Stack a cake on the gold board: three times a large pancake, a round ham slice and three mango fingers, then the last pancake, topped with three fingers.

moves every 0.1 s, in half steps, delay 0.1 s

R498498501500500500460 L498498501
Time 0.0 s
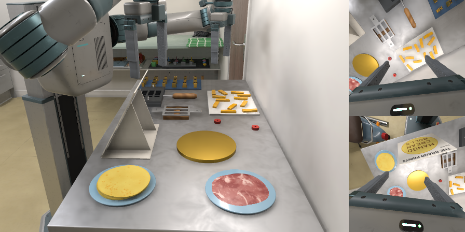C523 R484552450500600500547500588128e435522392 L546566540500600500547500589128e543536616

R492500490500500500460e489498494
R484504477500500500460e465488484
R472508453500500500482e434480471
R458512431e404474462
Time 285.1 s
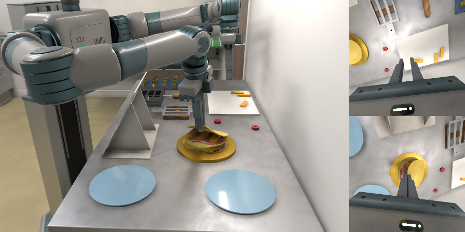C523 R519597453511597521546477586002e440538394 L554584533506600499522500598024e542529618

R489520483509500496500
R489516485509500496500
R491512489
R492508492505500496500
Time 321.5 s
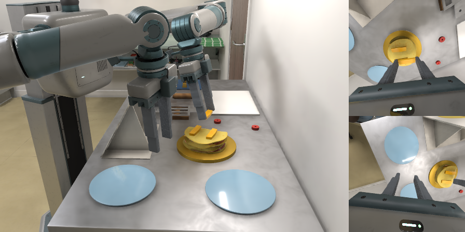C523 R492584407505599510546489588050e407531380 L525593464524597489546499589061e538525553

L484540472
L490542487
L495540493
L497534499
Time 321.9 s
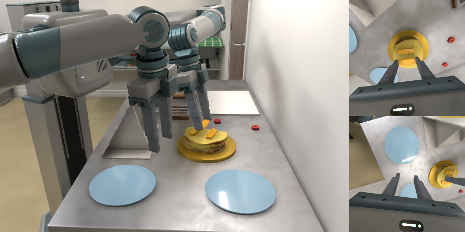C523 R492584407505599510547489588050e407531380 L522600459523597488546500589061e536530547

L498526501
L499518503
hold
L499506503
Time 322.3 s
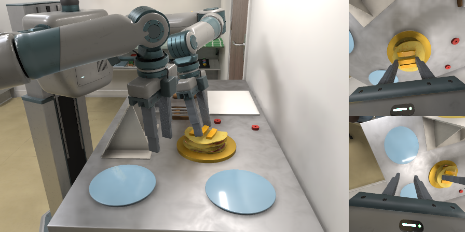C523 R492584407505599510546489588050e407531380 L522603459523597488546500589061e536532546

hold
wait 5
L498498505
hold
hold
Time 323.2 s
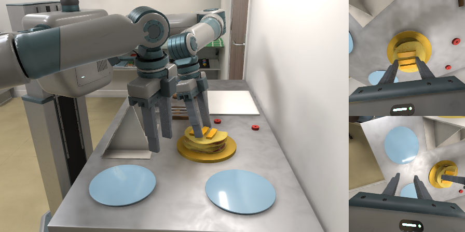C523 R492584407505599510547489588050e407531380 L522604459523597488546500589061e536532546

hold
hold
L499498503500500500515
hold
hold
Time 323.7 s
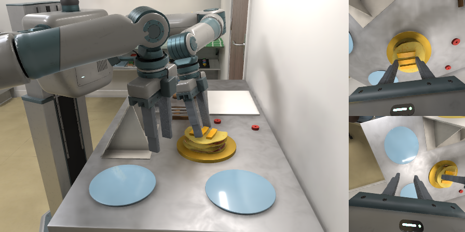C523 R492584407505599510546489588050e407531380 L522604459523597488546500589068e536532546

hold
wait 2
L499492503
L496480506
L492464508
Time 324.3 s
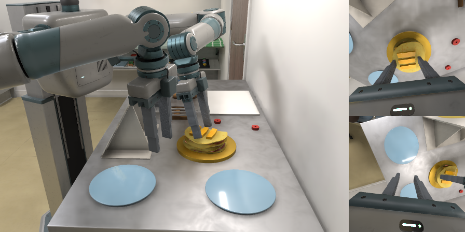C523 R492584407505599510546489588050e407531380 L522604459523597488546500589076e536532546

L488450512
L490438522
L496430543501500502500
L509432568502498506500
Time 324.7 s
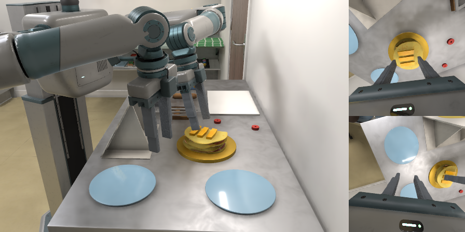C523 R492584407505599510546489588050e407531380 L520595461523597488546500589076e536527549

L525444596503496507500
L537458615505496511500
L545468622505496511500
L546472626506496510500
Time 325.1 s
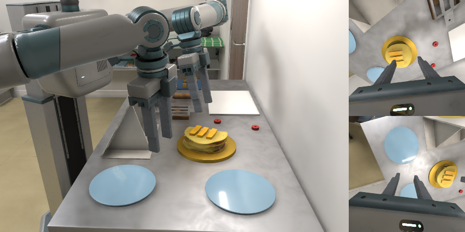C523 R492584407505599510546489588050e407531380 L525587477519598490544501590076e541523564

L547474628506496510500
L545474628506496510500
L545476628507494512500e510496622
L547476628507494512500
